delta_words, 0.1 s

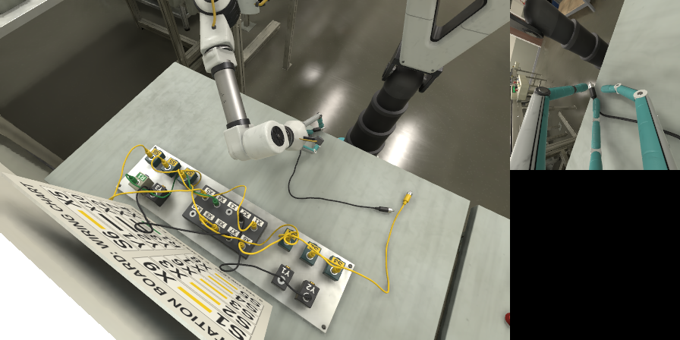R 187 662 475, 59 62 52, -47 79 -41, 28, tips 0 -22 199, 14 12 201, -16 13 201. Base. Camera 688, -2 89 46, 100 2 0

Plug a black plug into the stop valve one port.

R left 6 up 1 away 13 cw 11 close 6t500500500i500495498m503494499 B500500500
